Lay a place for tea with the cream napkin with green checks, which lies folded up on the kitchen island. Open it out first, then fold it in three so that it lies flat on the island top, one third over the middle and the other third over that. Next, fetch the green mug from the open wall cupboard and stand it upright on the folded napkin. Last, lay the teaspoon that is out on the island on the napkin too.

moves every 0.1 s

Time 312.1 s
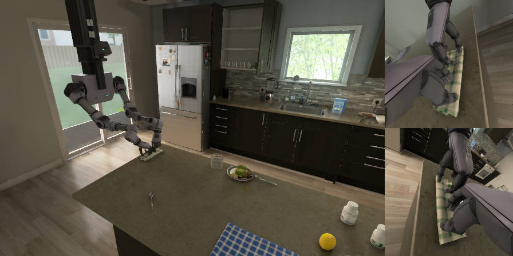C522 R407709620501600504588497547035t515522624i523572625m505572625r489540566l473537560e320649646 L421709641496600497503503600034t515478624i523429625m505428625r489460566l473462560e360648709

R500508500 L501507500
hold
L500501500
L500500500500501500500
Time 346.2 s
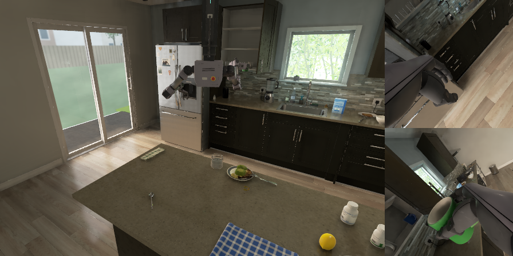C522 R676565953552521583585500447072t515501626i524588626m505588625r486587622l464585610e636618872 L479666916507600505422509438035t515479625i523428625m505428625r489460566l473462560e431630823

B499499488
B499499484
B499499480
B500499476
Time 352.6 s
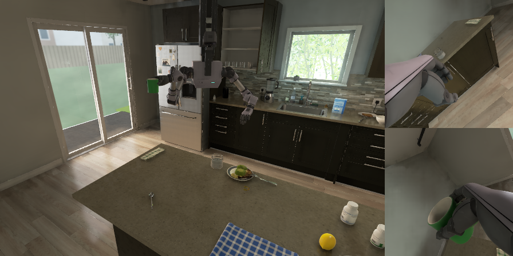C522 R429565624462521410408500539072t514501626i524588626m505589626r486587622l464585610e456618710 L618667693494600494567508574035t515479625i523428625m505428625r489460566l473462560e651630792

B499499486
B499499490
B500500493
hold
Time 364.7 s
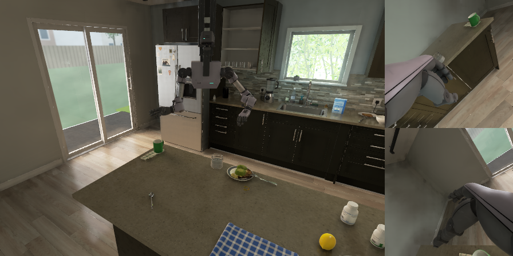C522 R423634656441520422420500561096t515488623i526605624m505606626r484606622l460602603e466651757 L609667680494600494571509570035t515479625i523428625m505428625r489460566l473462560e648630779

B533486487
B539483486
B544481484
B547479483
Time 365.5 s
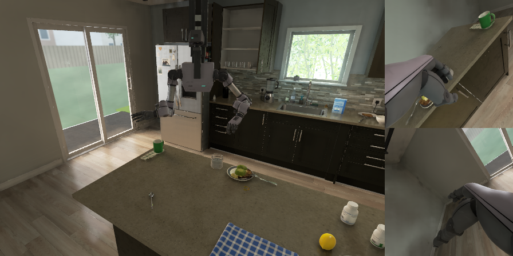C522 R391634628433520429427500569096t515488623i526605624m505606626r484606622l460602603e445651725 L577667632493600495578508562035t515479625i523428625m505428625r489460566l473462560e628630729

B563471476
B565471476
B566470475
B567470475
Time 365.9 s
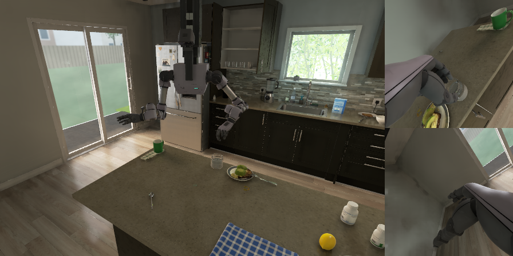C522 R367635611428520434433500574096t515488623i526605624m505606626r484606622l460602603e428651704 L553667602493600495582508556035t515479625i523428625m505428625r489460566l473462560e611630694

B569469474
B567470475
B565470476
B566470475
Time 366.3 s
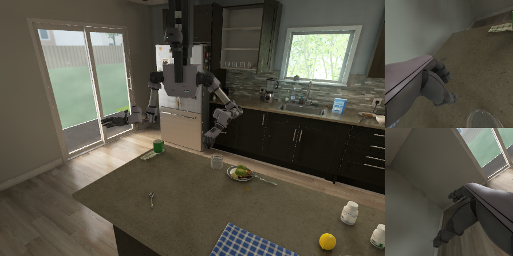C522 R341635596423520440438500579096t515488623i526605624m505606626r484606622l460602603e409651684 L526667572493600496586508550035t515479625i523428625m505428625r489460566l473462560e590630660

B565471476
B562472477
B558474479
B555475479
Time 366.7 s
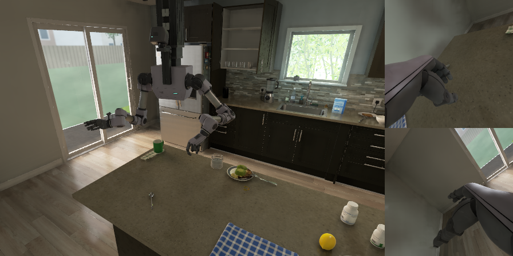C522 R316634583419520445444500583096t515488623i526605624m505606626r484606622l460602603e390651666 L500667547492600496589508544035t515479625i523428625m505428625r489460566l473462560e569630630

B552477480
B548479482
B543481484
B538483486
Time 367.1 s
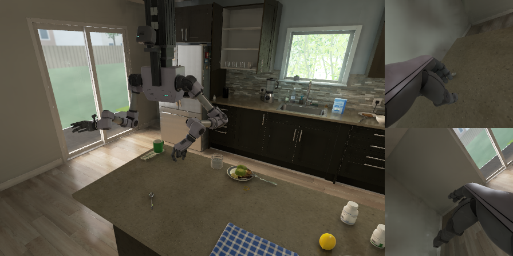C522 R297634575416520449448500586096t515488623i526605624m505606626r484606622l460602603e374651653 L478667529492600497592508539035t515479625i523428625m505428625r489460566l473462560e552630607

B533485488
B528488490
B522490492
B516493494
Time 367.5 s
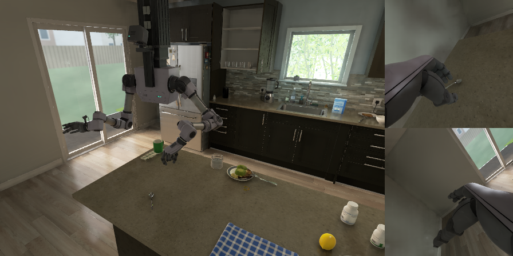C522 R286634570415520452451500587096t515488623i526605624m505606626r484606622l460602603e365651646 L466666520492600497593508537035t515479625i523428625m505428625r489460566l473462560e541630595

B510496496
B504498498
hold
hold
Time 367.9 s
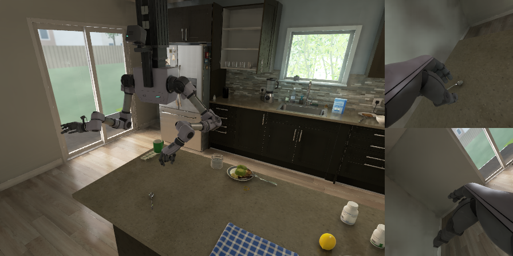C522 R285634570415520452451500587096t515488623i526605624m505606626r484606622l460602603e363651645 L464667519492600497593508536035t515479625i523428625m505428625r489460566l473462560e538630592

hold
hold
hold
L495507493500501499500t500497500m500502500
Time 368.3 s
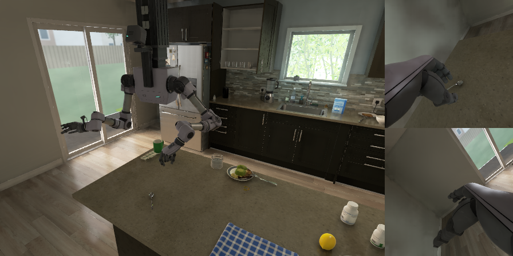C522 R285634570415520452451500587096t515488623i526605624m505606626r484606622l460602603e363651645 L464667519492600497593509536035t515479625i523428625m505428625r489460566l473462560e538630592

L489515484500502499500t500496500i500503501m500503500
L481522477500503499500t500494499i500501500m500502499r500500499l500500499
L480525474501503498500t500498500m500501500r500501500l500501500
L478528471501504498500t500499500i500501500
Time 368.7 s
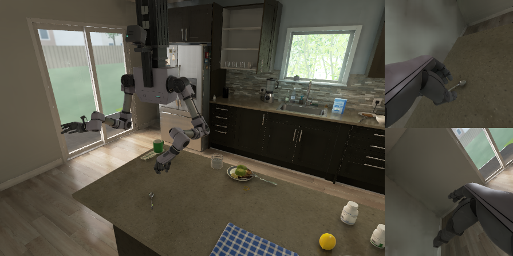C522 R285634570415520452451500587096t515488623i526605624m505606626r484606622l460602603e363651645 L458675510494600498594507533028t515474624i523430625m505431625r489460566l473462559e518643588

L477528471500504497500t500501500i500502500r500500501
L478527472500504497500m500501500
L478528472500504497500l500499500
L480528474500503498500
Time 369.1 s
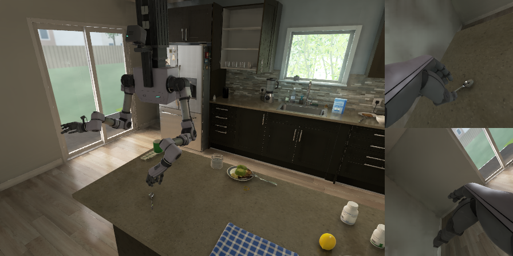C522 R285634570414520452451500587096t515488623i526605624m505606626r484606622l460602603e363651645 L447689496497600500597503526028t515475624i522432625m505432625r489460567l473463560e495646578

L483527478500502498500
L488526483
L491524487
L494519492
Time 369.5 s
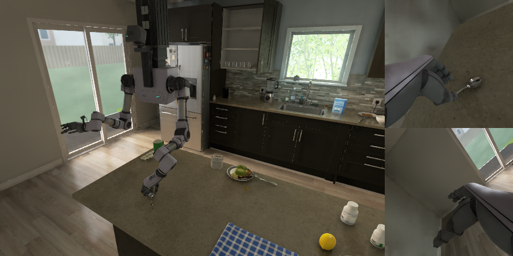C522 R285634570415520452451500587096t515488623i526605624m505606626r484606622l460602603e363651645 L442700489498600501597502524028t515475624i522432625m505432625r489460567l473462560e484644571

L496514495
L498507497
hold
hold
hold
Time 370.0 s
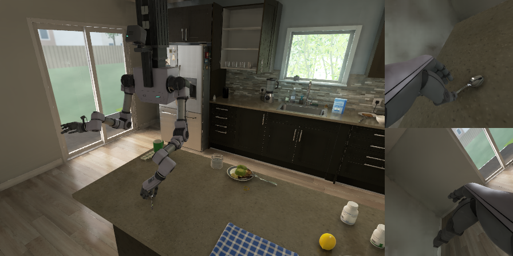C522 R285634570415520452451500587096t515488623i526605624m505606626r484606622l460602603e363651645 L441703488498600500597501525028t515475624i522432625m505432625r489460567l473462560e482644569

L500506500
L500511500
L500513500
L500513500
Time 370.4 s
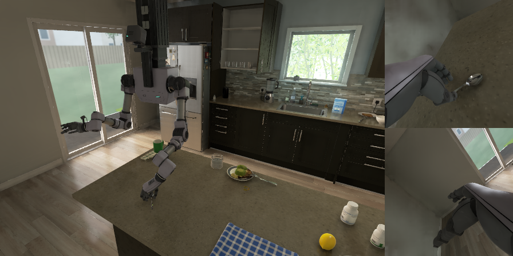C522 R285634570415520452451500587096t515488623i526605624m505606626r484606622l460602603e363651645 L441706488498600500597502525028t515475624i522432625m505432625r489460567l473462560e481643569

L500514500
L500512500
L500508500
hold
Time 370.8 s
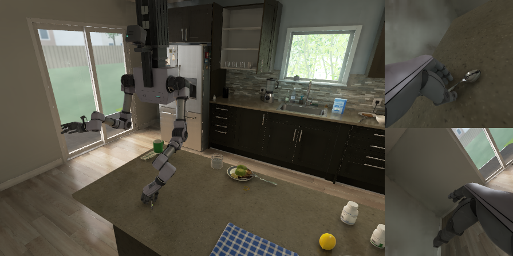C522 R285634570415520452451500587096t515488623i526605624m505606626r484606622l460602603e363651645 L441711488498600500597502525028t515475624i522432625m505432625r489460567l473462560e480643568

hold
hold
Lt500497500i500503500m500504500
Lt500495500i500504500m500505500
Li500504500m500505500
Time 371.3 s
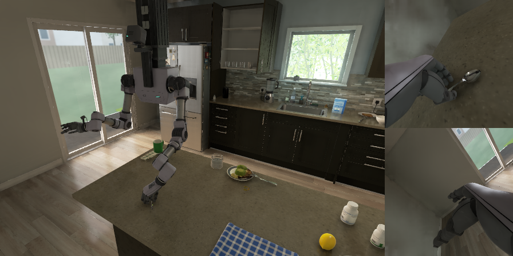C522 R285634570415520452451500587096t515488623i526605624m505606626r484606622l460602603e363651645 L441711488498600500597502525021t515471624i522435625m505436625r489460567l473462560e480643568

Lt500496500i500504500m500505500
Lt500496500i500504500m500505500
Lt500496500i500504500m500505500
Lt500496500i500505500m500505500
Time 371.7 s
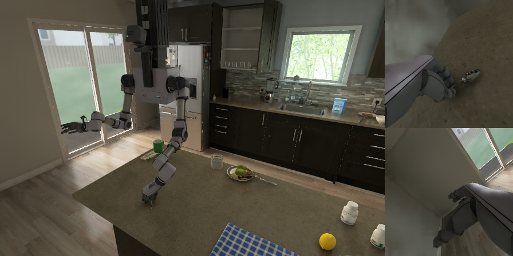C522 R285634570415520452451500587096t515488623i526605624m505606626r484606622l460602603e363651645 L441711488498600500597502525011t515467624i522440625m505442625r489460567l473462560e480643568

Lt500496500i500505500m500505500
Lt500496500i500505500m500505500
Lt500495500i500505500m500505500
Lt499500500i500505500m500500499
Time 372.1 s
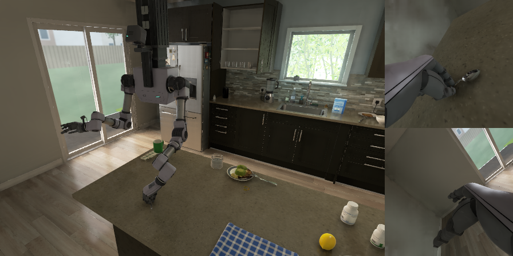C522 R285634570415520452451500587096t515488623i526605624m505606626r484606622l460602603e363651645 L441711488498600500597502525004t515464625i521445626m505446626r489460567l473462560e480643568

Lt500497499i500501500m500502499
Lt501492498i500502499m500504498r500500498l500500499
Lt501489496i500503498m500506498r500500497l500500497
Lt501490497r500500497
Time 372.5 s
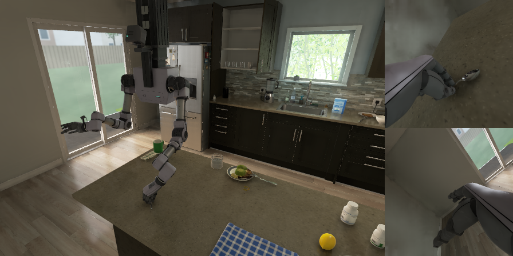C522 R285634570415520452451500587096t515488623i526605624m505606626r484606622l460602603e363651645 L441711488498600500597502525002t515463624i521446625m505446626r489460564l473462558e480643568

Lt501490497i500504498r500500497l500500498
Lr500500497l500500498
Lr500500497l500500498
hold
Lr500499497l500500498
